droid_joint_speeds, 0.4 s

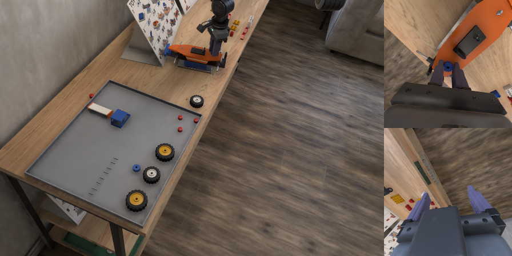R joints 2 8 34 100 18 -107 18, 359 -523 984, 0 0 -100, -94 -34 0, 94. L joints 54 15 -109 91 -61 -34 57, 290 39 849, 0 0 -100, 96 -27 0, 23. Torso joints 613. Base. Camera -526 853 1679, 47 -44 -76, -58 -81 11

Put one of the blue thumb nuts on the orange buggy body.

[0.00, 0.00, 0.00, 0.00, 0.00, 0.01, 0.00, 0.00, 0.33, -0.19, -0.48, 0.03, 0.26, 0.28, -1.77, 0.87, 0.002, 0.000, 0.000, 0.000]
